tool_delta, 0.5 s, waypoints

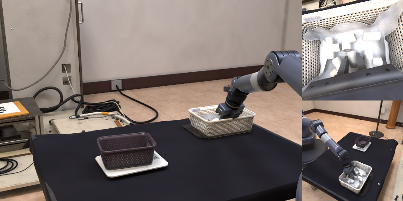R 309 549 1502, -21 89 40, 86 -3 51, 24. Camera 577, 0 28 96, 100 0 0

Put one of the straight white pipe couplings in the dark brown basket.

R520499417499500502476
